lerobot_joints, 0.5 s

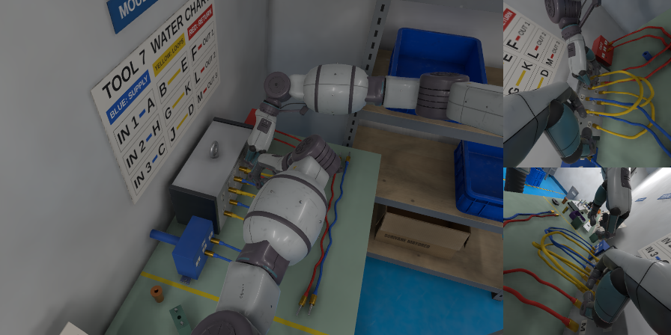R joints 60 43 -60 66 110 -70 -101, 739 -270 100, 23 16 -96, -23 97 11, 0, tips 24 44 133, 27 68 135, 9 55 84. L joints 67 15 -83 103 19 -88 45, 626 -129 165, 21 36 -91, -87 50 -1, 12, tips 24 -35 133, 26 -81 136, 9 -54 93. Torso joints 570. Base. Camera 299 428 961, 37 -58 -73, -85 -53 0
{"right_j1.pos": 60.1, "right_j2.pos": 43.1, "right_j3.pos": -60.1, "right_j4.pos": 66.2, "right_j5.pos": 110.0, "right_j6.pos": -69.9, "right_j7.pos": -100.8, "right_grip.pos": 0, "right_thumb_x.pos": 24.5, "right_thumb_y.pos": 43.7, "right_thumb_z.pos": 133.0, "right_index_x.pos": 27.5, "right_index_y.pos": 68.0, "right_index_z.pos": 134.9, "right_middle_x.pos": 9.0, "right_middle_y.pos": 54.7, "right_middle_z.pos": 84.4, "left_j1.pos": 67.5, "left_j2.pos": 15.3, "left_j3.pos": -83.4, "left_j4.pos": 102.5, "left_j5.pos": 19.4, "left_j6.pos": -88.4, "left_j7.pos": 45.2, "left_grip.pos": 10, "left_thumb_x.pos": 24.1, "left_thumb_y.pos": -35.5, "left_thumb_z.pos": 133.0, "left_index_x.pos": 25.8, "left_index_y.pos": -81.3, "left_index_z.pos": 135.5, "left_middle_x.pos": 8.8, "left_middle_y.pos": -54.2, "left_middle_z.pos": 92.6, "t1.pos": 570.2, "forward.pos": 0.0, "left.pos": 0.0, "turn_left.pos": 0.0}

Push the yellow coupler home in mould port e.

{"right_j1.pos": 62.4, "right_j2.pos": 40.3, "right_j3.pos": -61.5, "right_j4.pos": 60.9, "right_j5.pos": 110.8, "right_j6.pos": -70.7, "right_j7.pos": -102.8, "right_grip.pos": 0, "right_thumb_x.pos": 25.2, "right_thumb_y.pos": 53.6, "right_thumb_z.pos": 128.6, "right_index_x.pos": 29.2, "right_index_y.pos": 59.8, "right_index_z.pos": 130.7, "right_middle_x.pos": 9.0, "right_middle_y.pos": 54.8, "right_middle_z.pos": 79.1, "left_j1.pos": 67.5, "left_j2.pos": 15.3, "left_j3.pos": -83.3, "left_j4.pos": 102.0, "left_j5.pos": 19.5, "left_j6.pos": -88.0, "left_j7.pos": 45.0, "left_grip.pos": 10, "left_thumb_x.pos": 24.1, "left_thumb_y.pos": -35.4, "left_thumb_z.pos": 133.0, "left_index_x.pos": 25.8, "left_index_y.pos": -81.6, "left_index_z.pos": 135.2, "left_middle_x.pos": 8.8, "left_middle_y.pos": -53.7, "left_middle_z.pos": 91.9, "t1.pos": 570.1, "forward.pos": -0.1, "left.pos": 0.0, "turn_left.pos": 0.0}
